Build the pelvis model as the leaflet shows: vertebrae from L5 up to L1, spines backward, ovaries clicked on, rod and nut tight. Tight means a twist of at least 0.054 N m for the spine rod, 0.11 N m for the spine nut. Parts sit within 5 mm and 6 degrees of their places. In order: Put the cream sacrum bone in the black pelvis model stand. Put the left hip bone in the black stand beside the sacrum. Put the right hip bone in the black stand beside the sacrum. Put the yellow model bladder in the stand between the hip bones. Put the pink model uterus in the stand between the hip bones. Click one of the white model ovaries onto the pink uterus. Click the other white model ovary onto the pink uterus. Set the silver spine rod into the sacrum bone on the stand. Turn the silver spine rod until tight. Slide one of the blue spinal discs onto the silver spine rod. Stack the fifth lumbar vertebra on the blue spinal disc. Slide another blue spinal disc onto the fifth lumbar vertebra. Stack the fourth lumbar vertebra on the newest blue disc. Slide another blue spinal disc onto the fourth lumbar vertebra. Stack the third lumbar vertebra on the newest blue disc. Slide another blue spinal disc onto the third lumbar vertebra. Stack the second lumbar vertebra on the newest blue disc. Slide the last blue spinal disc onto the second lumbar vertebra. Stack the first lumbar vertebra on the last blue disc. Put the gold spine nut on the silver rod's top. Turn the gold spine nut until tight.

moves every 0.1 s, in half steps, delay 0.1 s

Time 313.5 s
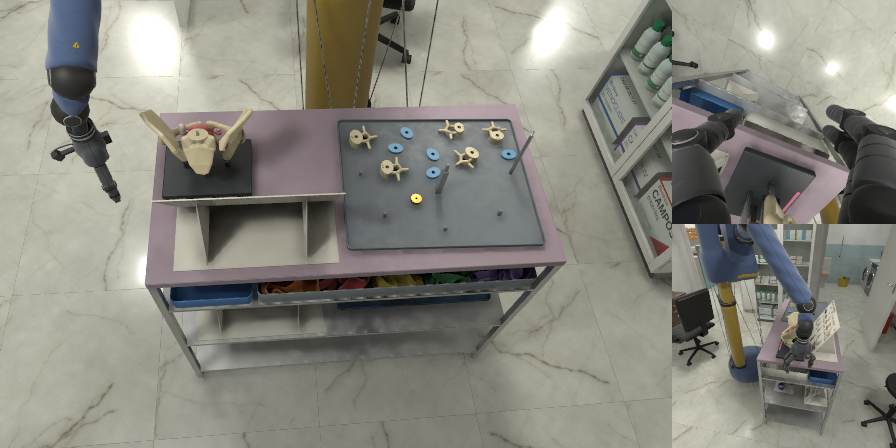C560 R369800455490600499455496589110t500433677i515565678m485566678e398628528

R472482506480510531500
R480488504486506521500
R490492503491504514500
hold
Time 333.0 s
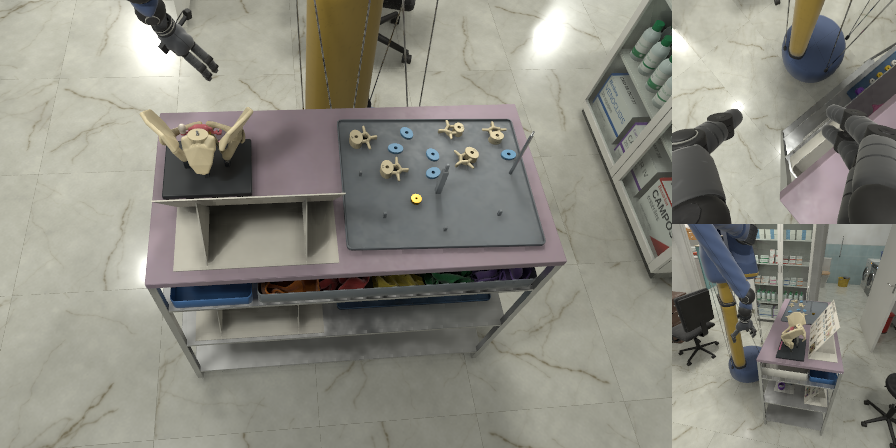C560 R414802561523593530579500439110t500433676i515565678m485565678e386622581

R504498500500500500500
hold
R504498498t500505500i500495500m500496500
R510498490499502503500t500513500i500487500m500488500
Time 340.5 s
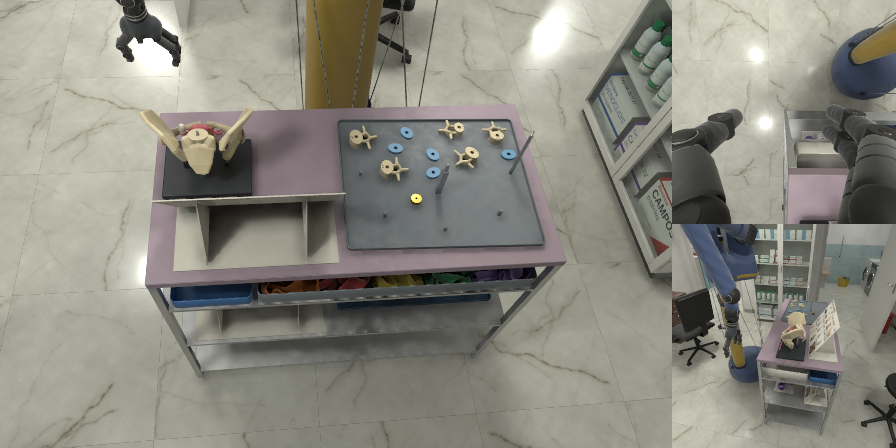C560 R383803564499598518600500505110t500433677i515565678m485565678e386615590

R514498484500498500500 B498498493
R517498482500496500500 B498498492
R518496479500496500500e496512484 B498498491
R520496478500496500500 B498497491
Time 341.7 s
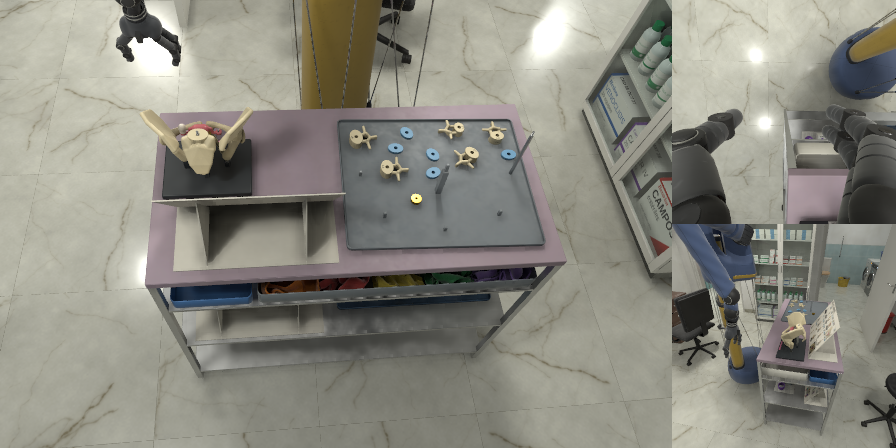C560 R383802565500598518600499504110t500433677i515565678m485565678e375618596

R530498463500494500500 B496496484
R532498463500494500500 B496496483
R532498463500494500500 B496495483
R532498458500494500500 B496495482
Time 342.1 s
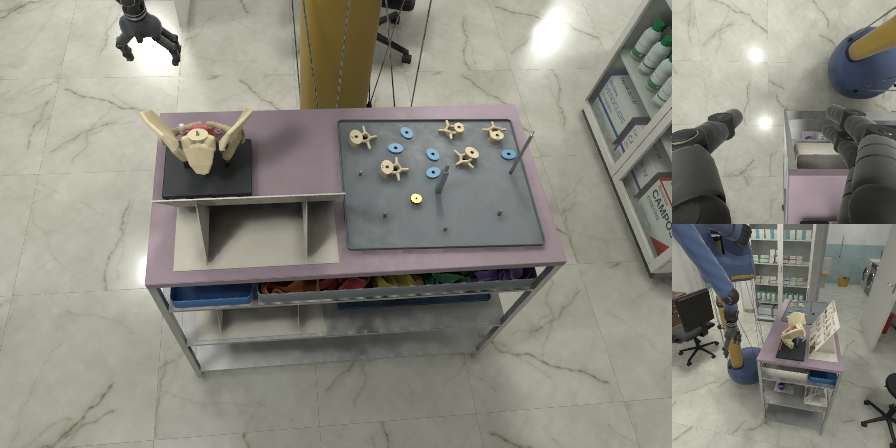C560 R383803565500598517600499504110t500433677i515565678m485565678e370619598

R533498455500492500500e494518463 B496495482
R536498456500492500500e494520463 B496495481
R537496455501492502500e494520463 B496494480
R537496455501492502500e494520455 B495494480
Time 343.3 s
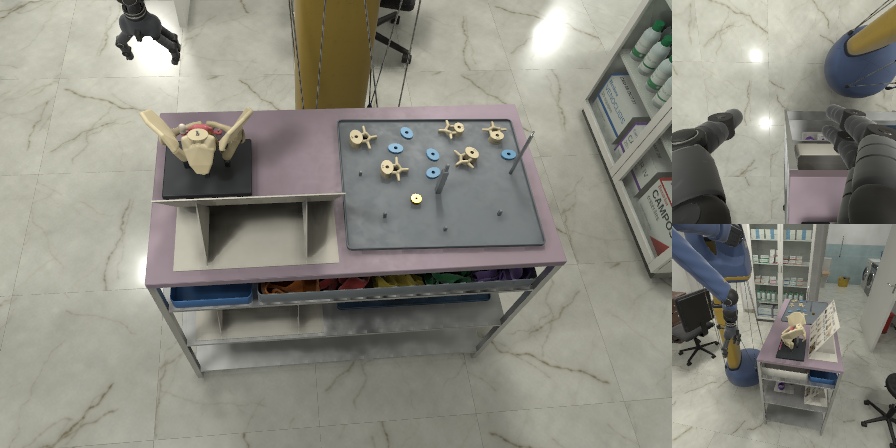C560 R383802566500598517600500504110t500433677i515565678m485565678e351630608

R543498445500492500500 B495494476
R544496447500490500500 B495493476
R545498444500490500500e494532446 B494493475
R543498445500490500500 B494493475
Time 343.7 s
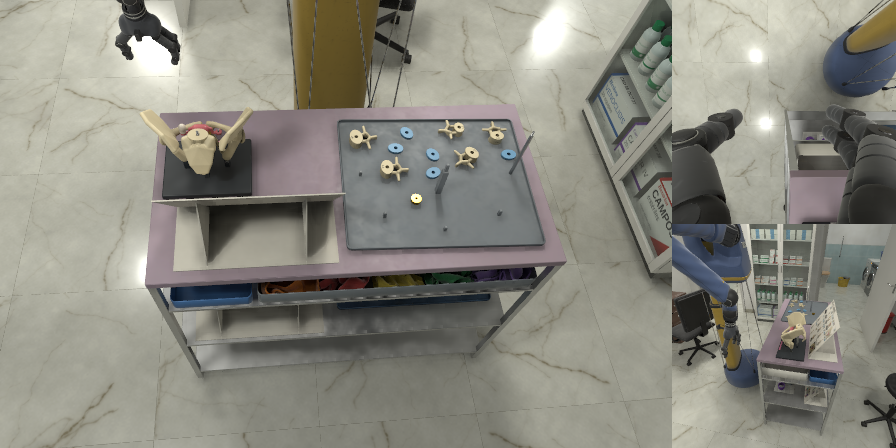C560 R383802566500598517600500504110t500433677i515565678m485565678e346633610

R543498444500490500500 B494493475
R545498444500490500500 B494493475
R547498443500490500500 B494493475
R546498442500490500500 B495493475
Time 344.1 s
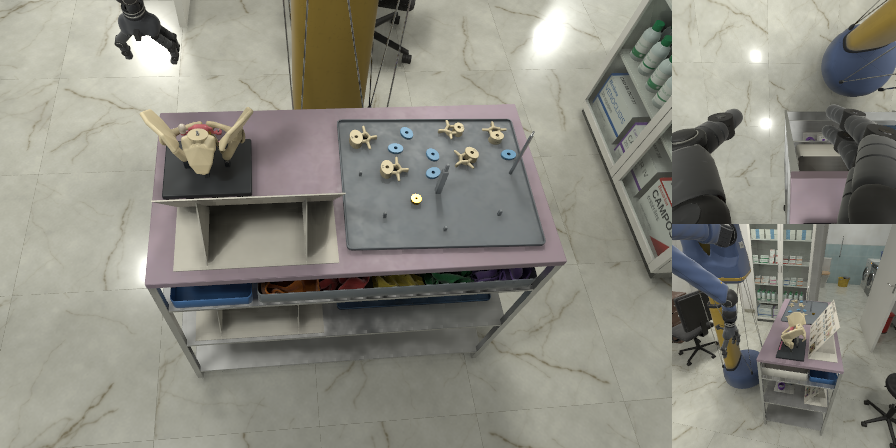C560 R382802567500598517600499503110t500433677i515565678m485565678e337641614

R544498443500492500500 B495493475
R545498444500492500500 B494493474
R545498444500490500500 B494493474
R545498444500490500500 B494493474
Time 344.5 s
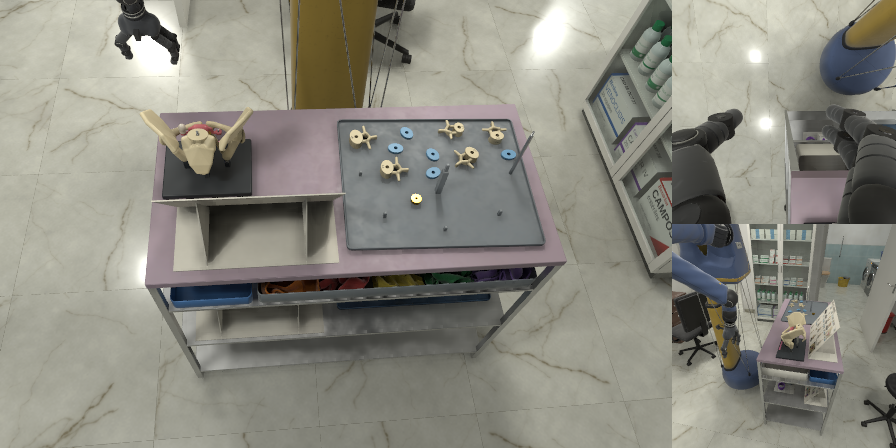C560 R382803567500598517600499502110t500433677i515565678m485565678e333646616

R546496442500490500500 B494493474
R545496444501490502500 B494493475
R544498443501490502500 B494493475
R546498442500490500500 B494493474
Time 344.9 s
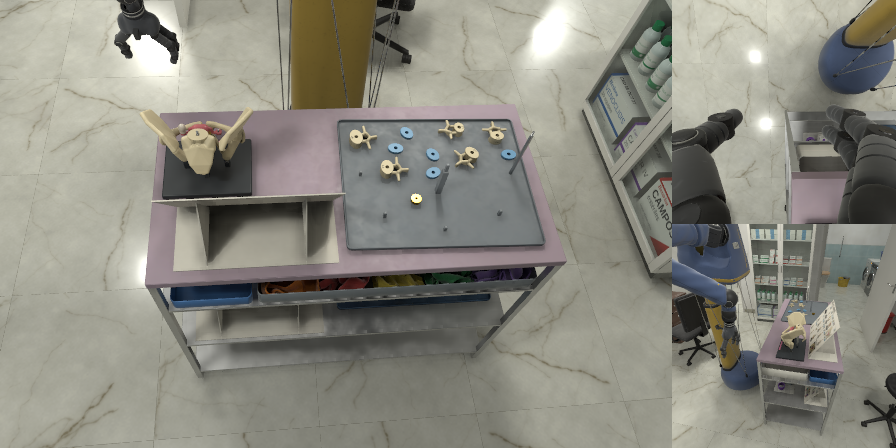C560 R382802567500598518600500502110t500433677i515565678m485565678e327653619

R544498443500490500500 B495493474
R545496444498490501500 B495493475
R545496444498490501500 B494493475
R543498445500490500500 B494493475
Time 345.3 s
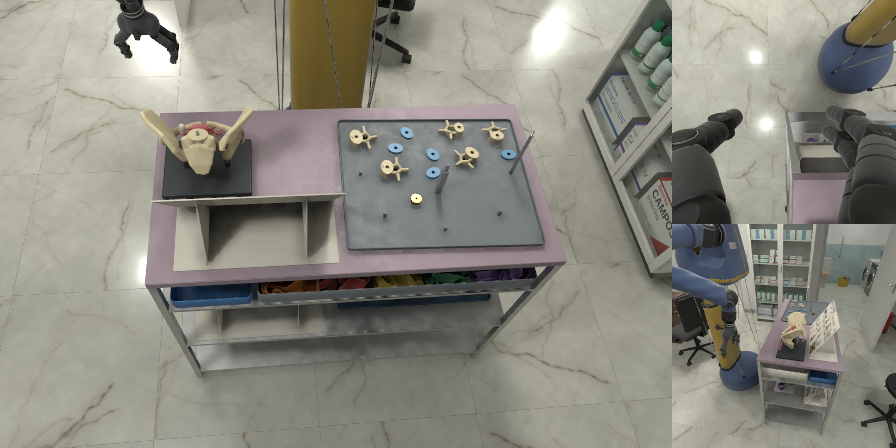C560 R381802567500598517600500502110t500433677i515565678m485565678e322661622

R544498447500490500500e508520430 B494494475
R543496445500490500500 B494494475
R544496443500490500500 B495493476
R543498448500492500500 B495493476
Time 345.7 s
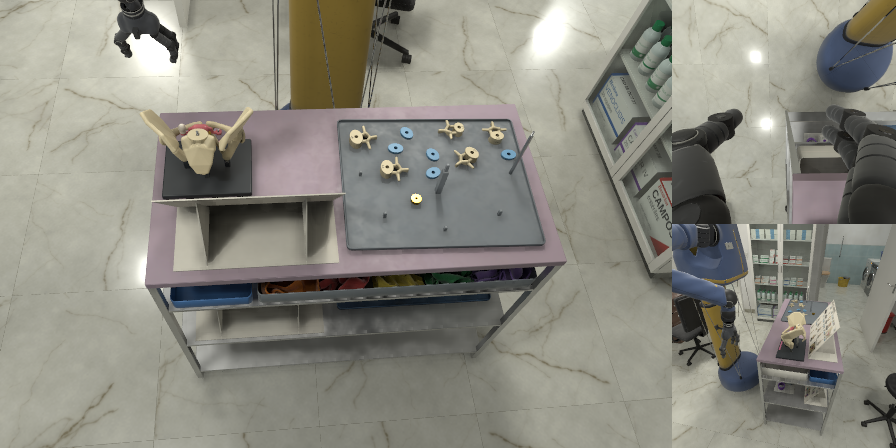C560 R381802568500598518600500502110t500433677i515565678m485565678e319666623

R542498446500492500500 B495493476
R541498449500492500500 B495494477
R541496449500490500500 B494494477
R542496451498490501500 B494494477
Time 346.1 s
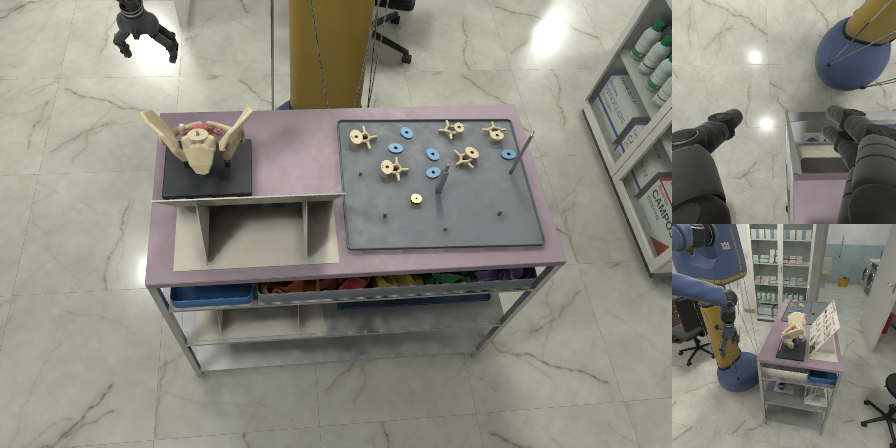C560 R381803568500598518600499501110t500433677i515565678m485565678e317670625

R540496452498492501500 B495494478
R538498453500492500500 B496494479
R539498450500492500500e515510435 B495494478
R536498454500492500500 B495494479
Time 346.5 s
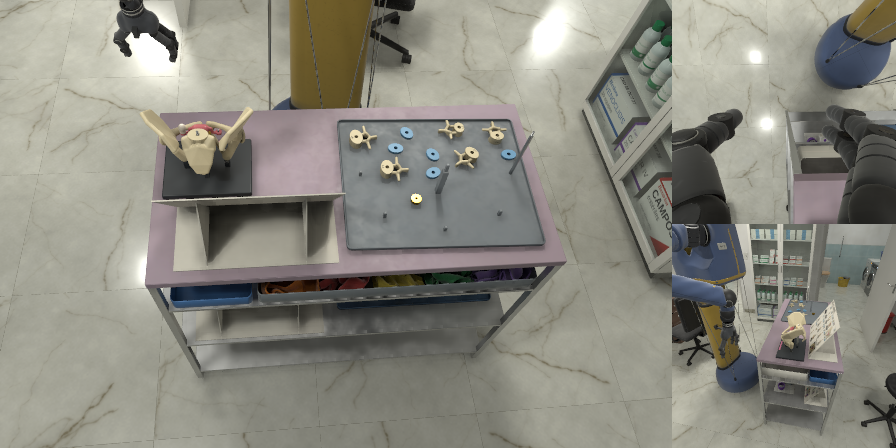C560 R381803569500598517600499502110t500433677i515565678m485565678e316674626

R535496454500492500500 B496494480
R536496456500492500500 B496494480
R536498456500492500500 B495495480
R534498457498492501500 B495495481
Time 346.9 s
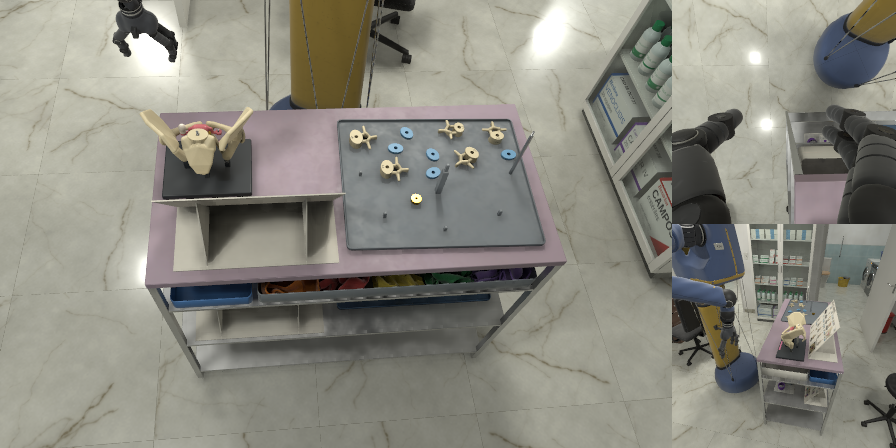C560 R380802569500598518600499501110t500433677i515565678m485565678e316675627

R533496460498494501500 B496495482
R531496461500494500500 B496495482
R530498462500494500500 B496495483
R530498462500494500500 B497495484
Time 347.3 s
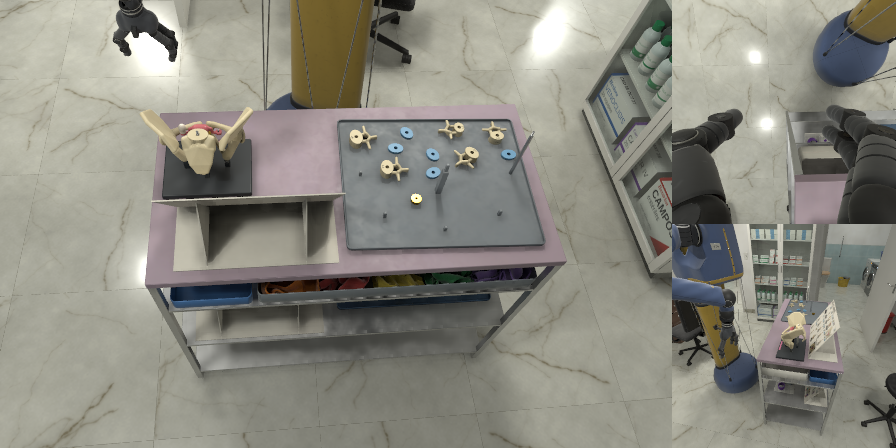C560 R380803570501598518600499501110t500433677i515565678m485565678e316679630

R529496464500494500500e514504454 B497496484
R529496464500494500500e512498455 B496496484
R528496467498494501500e512502459 B496496485
R525496471498494501500e514508466 B497496486
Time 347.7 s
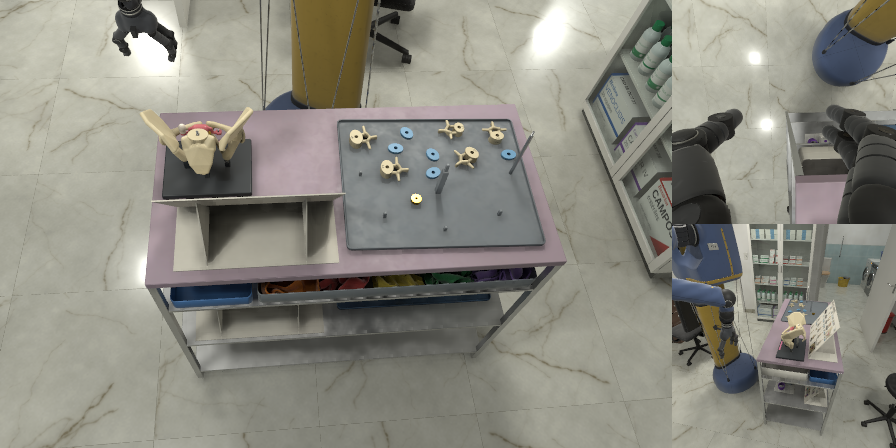C560 R380802570501598518600499501110t500433677i515565678m485565678e316679631

R523498472500494500500 B497497487
R522498473500496500500 B497497488
R523498474500496500500 B498496488
R521496475500496500500 B498497489
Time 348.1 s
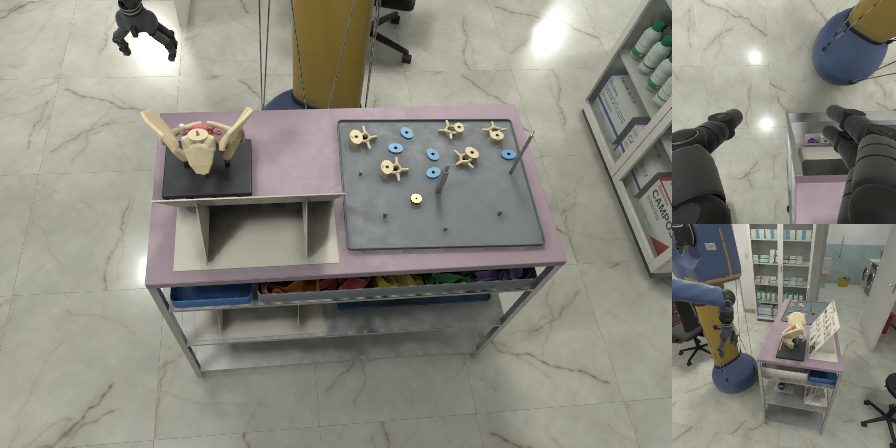C560 R380802570501598517600499500110t500433677i515565678m485565678e316681632

R517498477500496500500 B498497490
R518498479499496503500 B498497491
R517496480 B498498491
R516496483500498500500 B498498492
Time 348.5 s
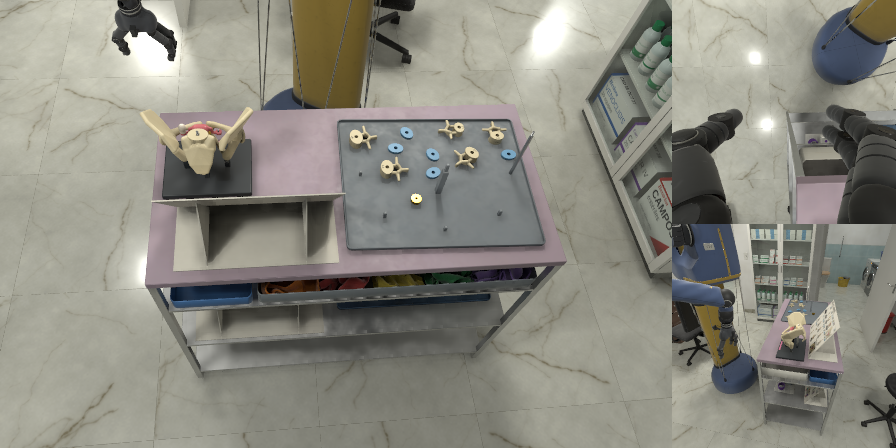C560 R380803570500598517600500501110t500433677i515565678m485565678e317682633

R515496485500496500500 B498498493
R513498486 B498498494
R511498487500498500500 B499498494
R510498490 B499499495
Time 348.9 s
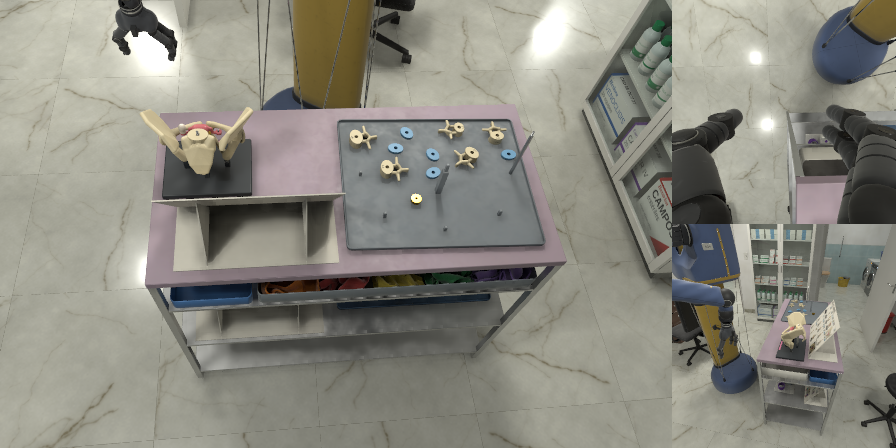C560 R380802570500598517600500501110t500433677i515565678m485565678e317682634

R509498491500498500500 B499499496
R508496494 B499499497
R505496497
R505498497 B500500499
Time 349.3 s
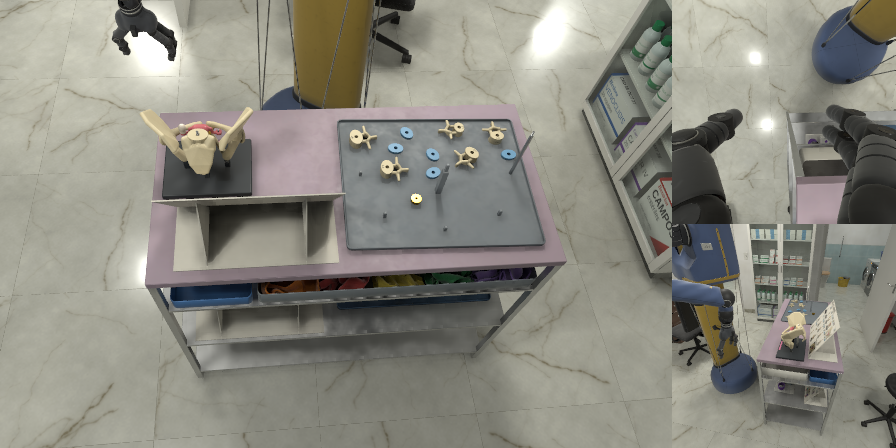C560 R379802571500598518600500500110t500433677i515565678m485565678e317683634

hold
hold
hold
R500496504496498497500e491492518
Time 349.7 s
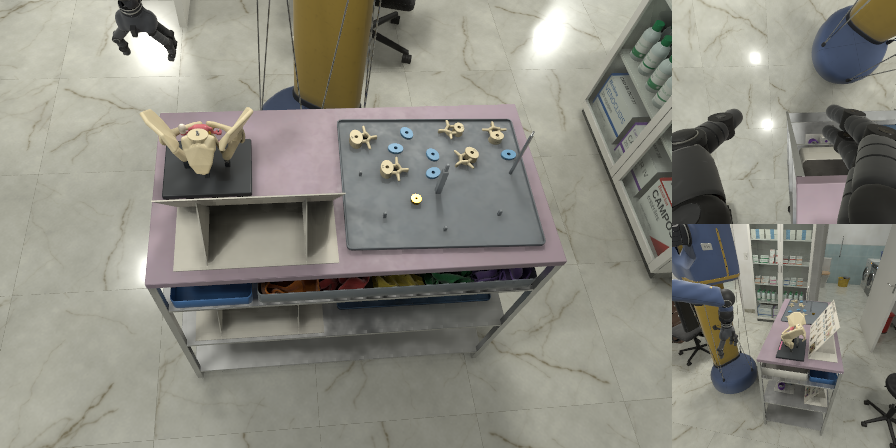C560 R380803570500598518600500500110t500433677i515565678m485565678e318683634

R496496509490496494500e483484541
R487500518481494490500e474488584
R479506525475490486500e468496623
R477512530468488483500e470500652
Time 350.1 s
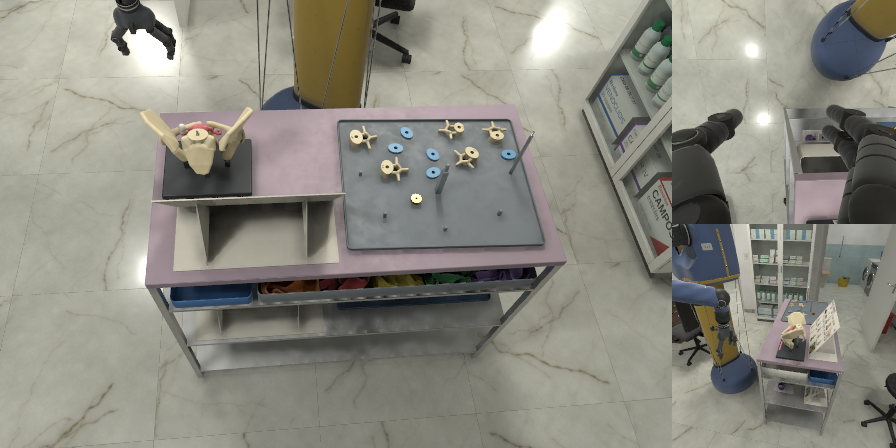C560 R377803572505599509600494504110t500433677i515565678m485565678e312680649

R478514532463488481500e475498667
R476512531460486480500
R473514535456486480500
R470516537454486481500
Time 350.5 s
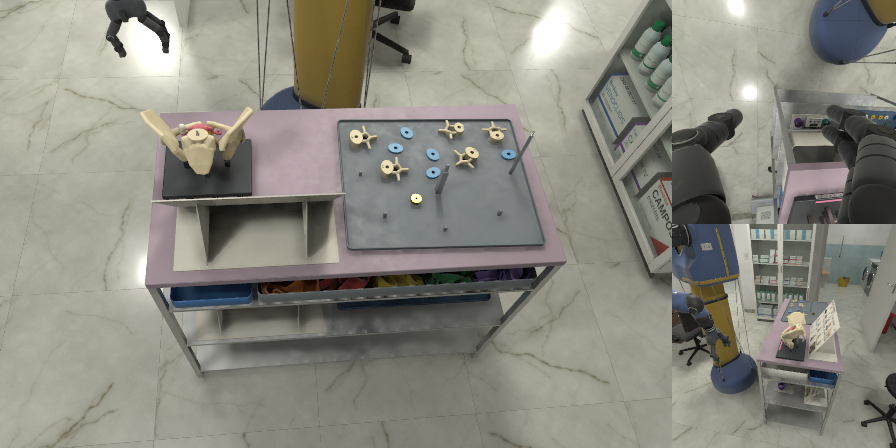C560 R372807578519597485597484518110t500433677i515565678m485565678e309680682

R468518542449486482500
R465520546442484481500
R461522550437484479500
R459524551433486481500
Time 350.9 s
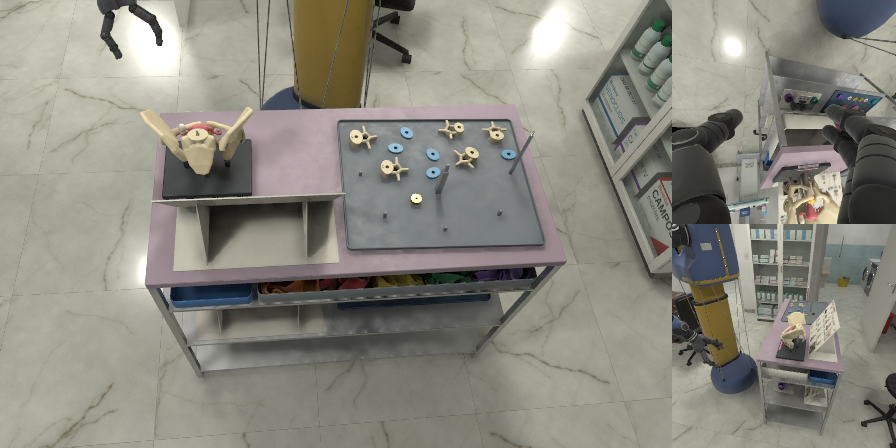C560 R366811585535582456591480535110t500433677i515565678m485565678e312677713

R459526551431488485500
R462526547434490487500
R465524546440492489500
R474518536448494491500
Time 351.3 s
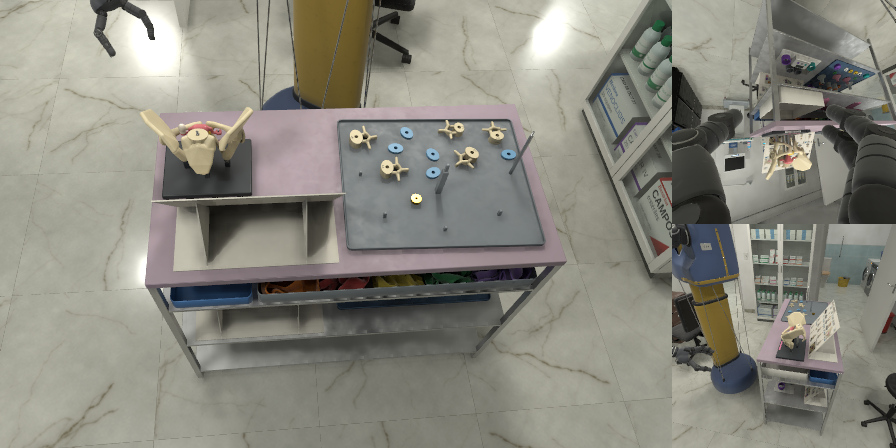C560 R357816594549551429585489551110t500433677i515565678m485565678e315682722

R481516533458496493500
R491510521470500495500e509550482
R496506514482500496500
R500500504490500498500
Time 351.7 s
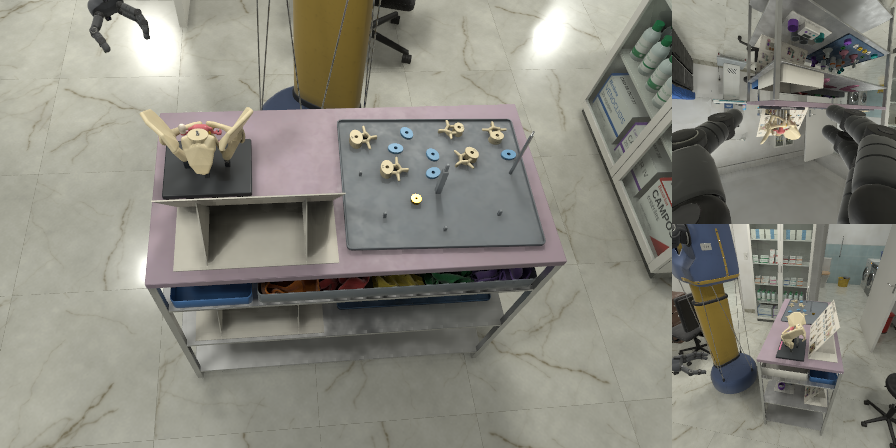C560 R353818599553529420584499555110t500433677i515565678m485565678e317690719

hold
hold
hold
hold
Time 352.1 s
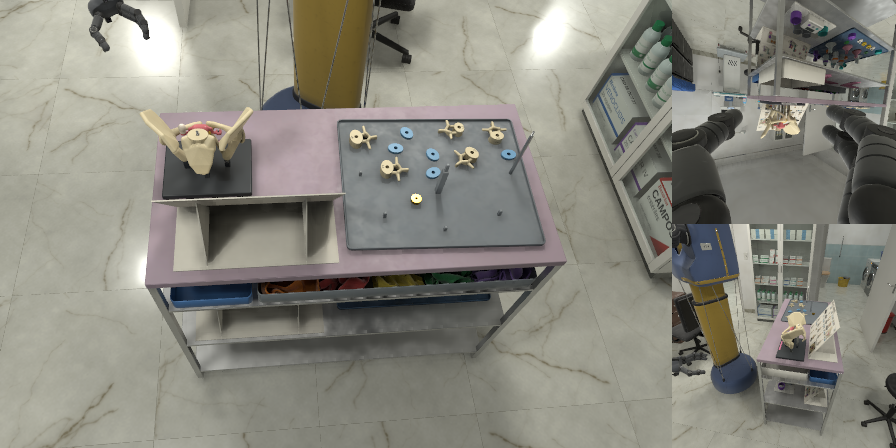C560 R353819600553526419584500555110t500433677i515565678m485565678e317691719

R503496501
R504496503
hold
R504496503
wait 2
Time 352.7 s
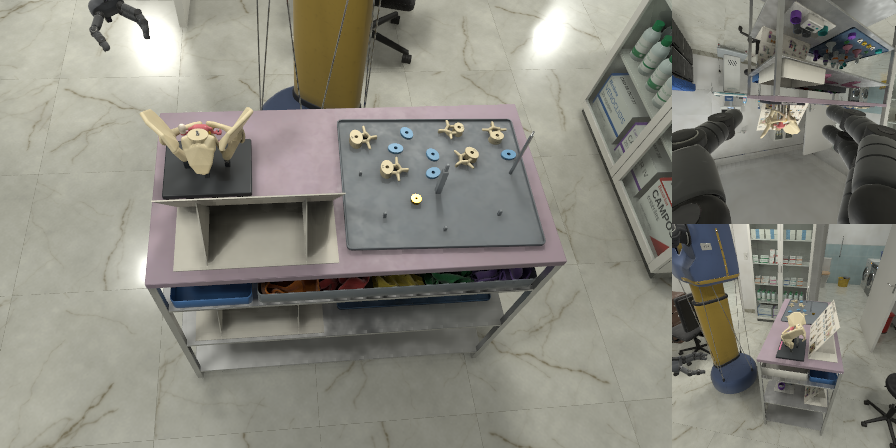C560 R353818600553526419584500555110t500433677i515565678m485565678e317691719

hold
R503500501
R503506501e502516499
R502514499e502524499
R503520501e500530500
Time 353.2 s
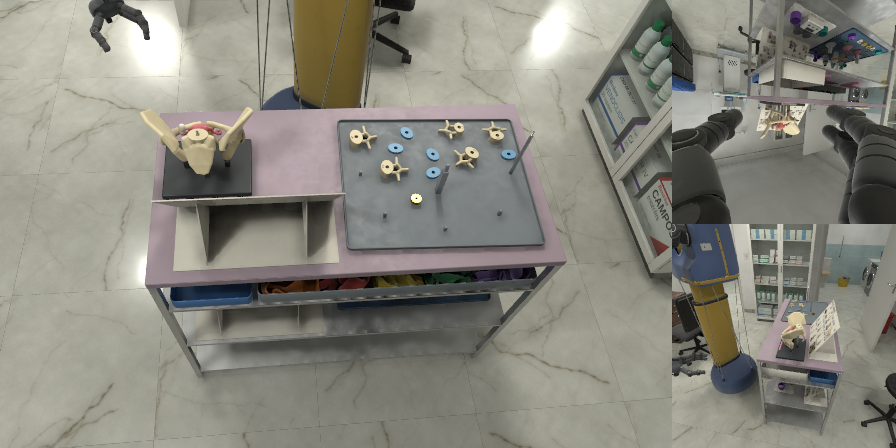C560 R353820600553526419584500555110t500433677i515565678m485565678e317692719

R503526501e499534498
R503532501e501540497
R502538499e503546496
R503544501e502550495
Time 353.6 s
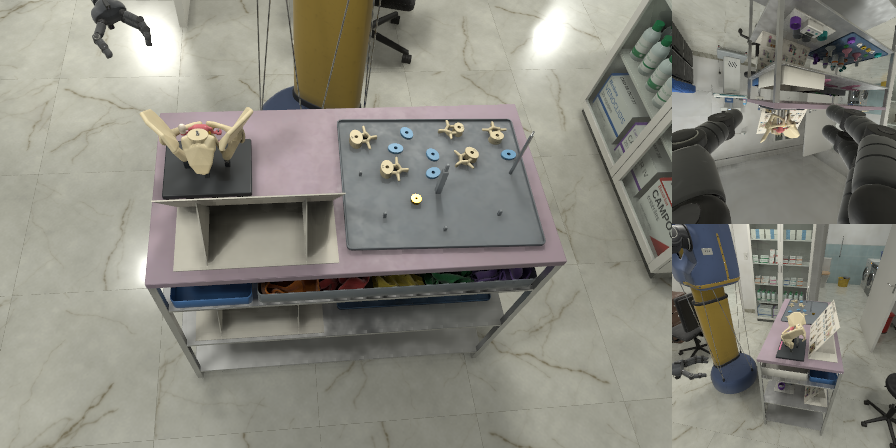C560 R353828600553526419584500555110t500433677i515565678m485565678e317701719

R504550500e502556495
R503546501e501552497
R503540501e502548499
R503538501e502546499
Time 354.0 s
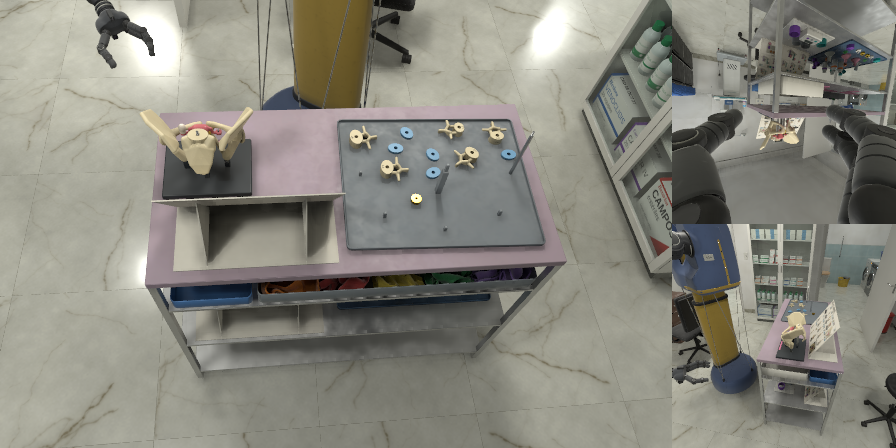C560 R353839600553526419584500555110t500433677i515565678m485565678e317711719

R503538501e501546497
R503538501e501546497
R502536499e502544499
R502534499e502542499
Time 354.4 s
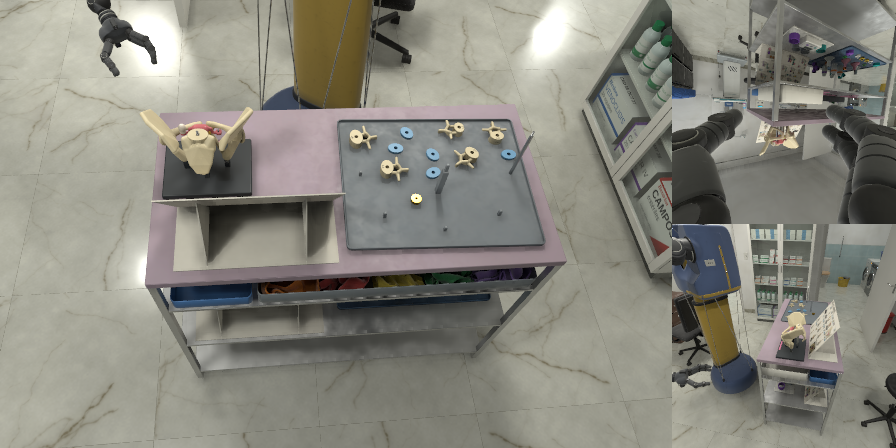C560 R353848600553526419584500555110t500433677i515565678m485565678e317720719

R503532501e501540497
R503530501e499538498
R501534502e499542498
R501542502e501550497
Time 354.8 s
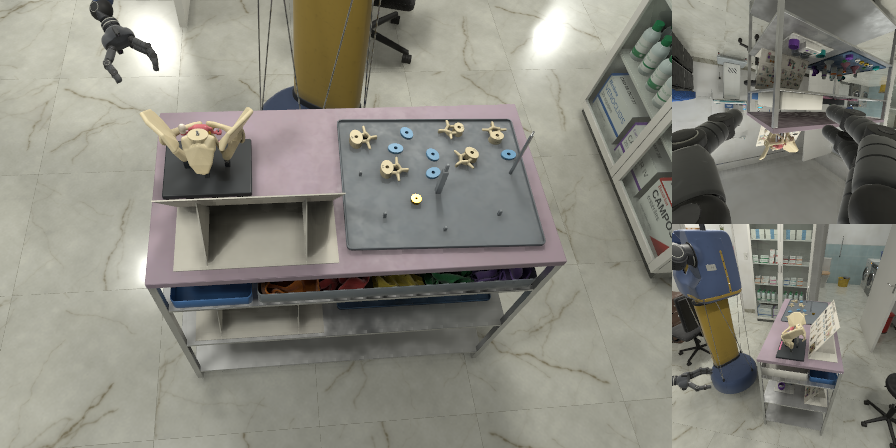C560 R353855600553526419584500555110t500433677i515565678m485565678e317728719

R503542501e502550499
R502540499e502548499
R503538501e501546497
R503538501e501546497
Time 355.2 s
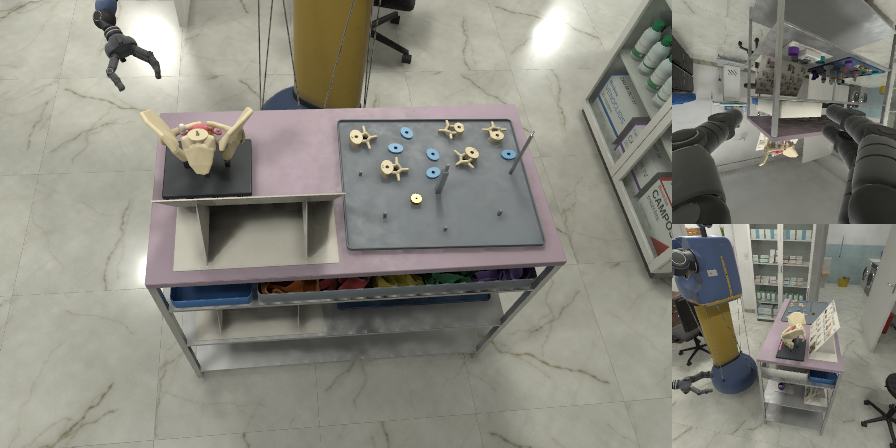C560 R353865600553526419583500555110t500433677i515565678m485565678e317737719

R502536499e502546499
R503536501e502546499
R503536501e501544497
R503536501e501544497
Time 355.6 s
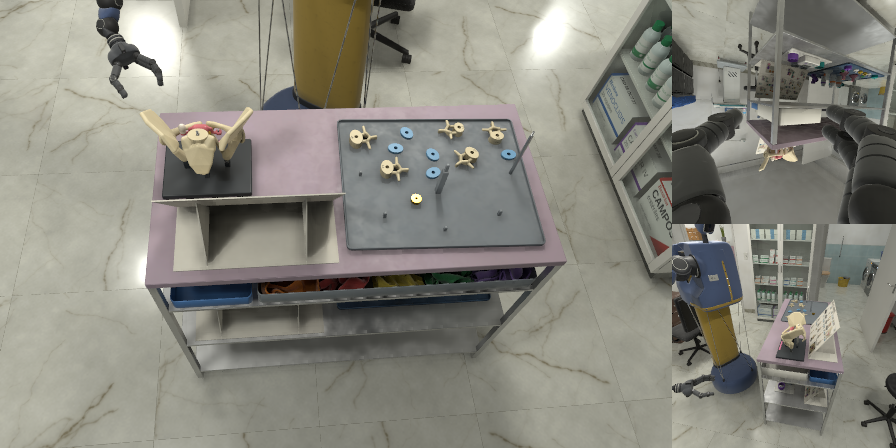C560 R353872600553526419584500555110t500433677i515565678m485565678e317744719

R502536499e501546497
R500536500e501544497
R501536502e501544497
R503536501e501544497
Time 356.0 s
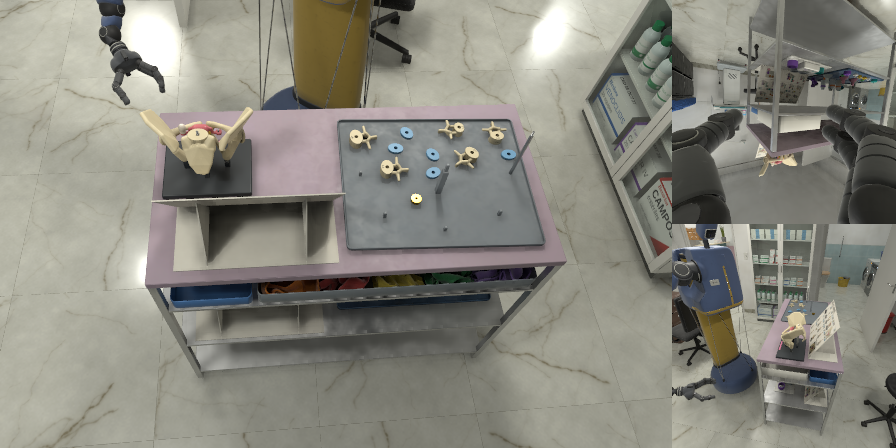C560 R353882600553526419584500555110t500433677i515565678m485565678e317754719

R503536501e502544499
R502534499e502544499
R502532499e499542498
R503540501e501548497
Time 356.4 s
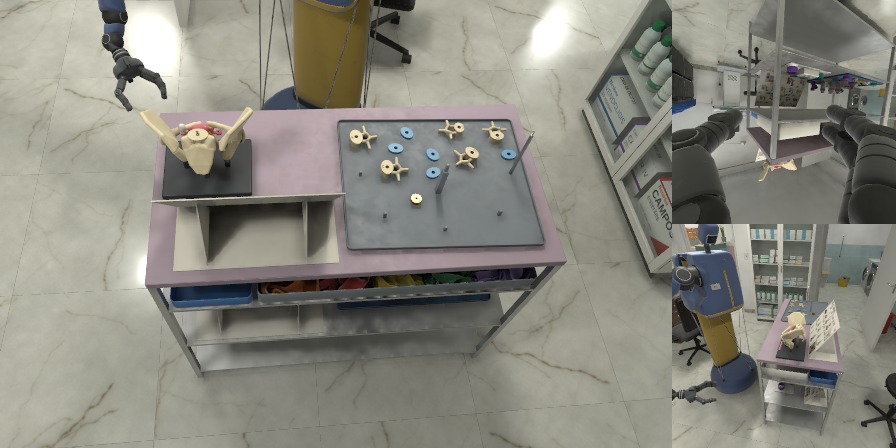C560 R353890600553526419584500555110t500433677i515565678m485565678e317763719

R501538502e502546499
R503536501e501544497
R502534499e501542497
R502534499e501542497
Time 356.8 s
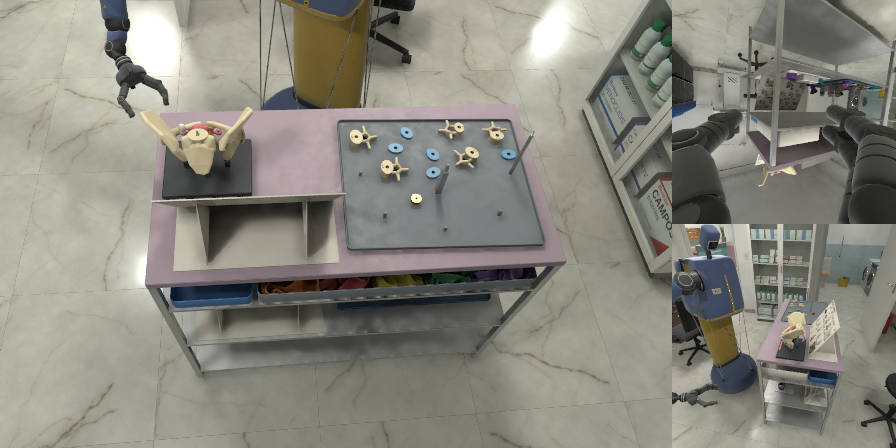C560 R353898600553526419584500555110t500433677i515565678m485565678e317769719

R501534502e502542499
R503530501e500540500
R503536501e499544498
R502542499e501550497
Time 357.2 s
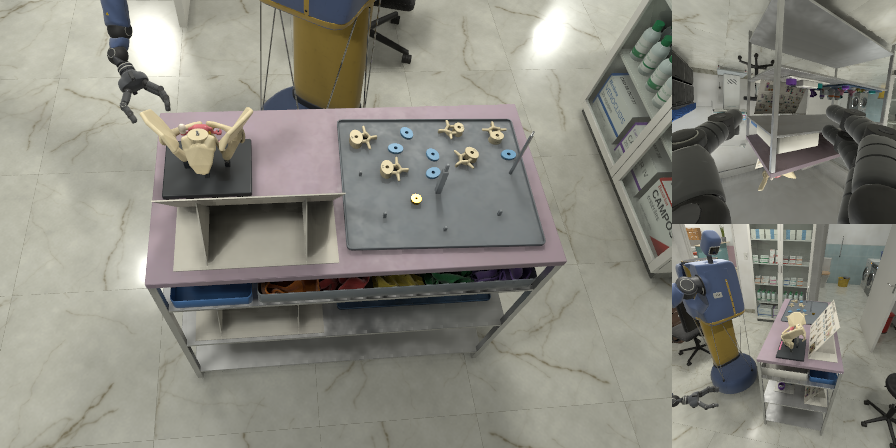C560 R353907600553526419584500555110t500433677i515565678m485565678e317779719

R500542500e501550497
R501536502e500544500
R503530501e499540503
R502522499e501534502
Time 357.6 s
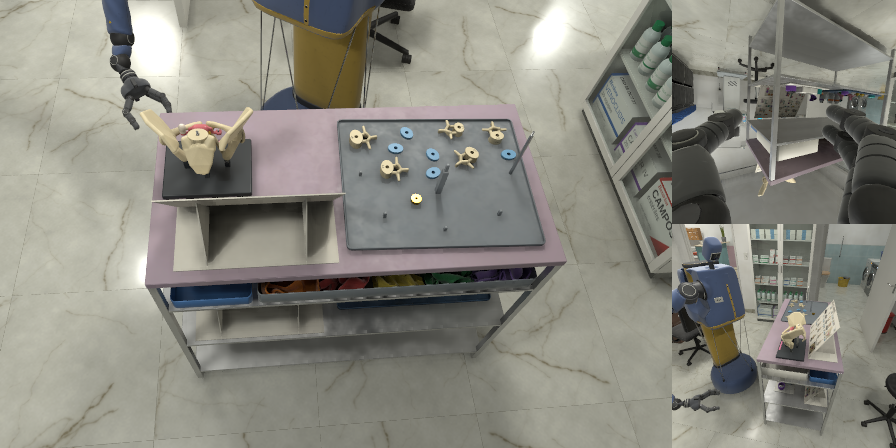C560 R353916600553526419584500555110t500433677i515565678m485565678e317788719

R500516500e502524499
R501510502e501518497
hold
hold
